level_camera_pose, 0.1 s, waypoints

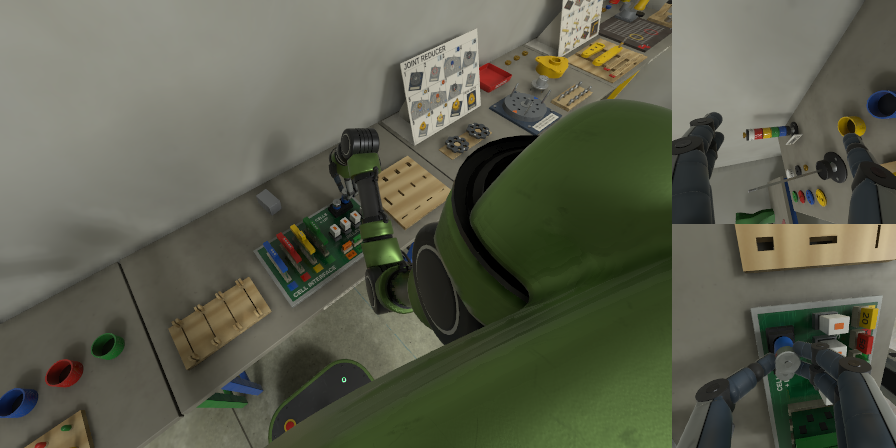R 29 712 578, 6 100 -7, 61 -10 -79, 15, tips 0 -15 144, 12 18 146, -12 16 146. L -704 541 -20, -89 37 26, 35 93 -10, 126, tips 0 75 145, 12 -74 147, -12 -74 147. Base. Head -37 57. Camera 807, 0 84 54, 100 0 0
R507678395506600493561490421015t500500500i500500500m500500500 L324635245411537526535593490126t500500500i500500500m500500500 B500500500 E500500

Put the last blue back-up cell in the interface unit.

R506679394506599492561490421000t500523489i500476490m500478490 L324635245411538525536593490126 B500501500 E501500
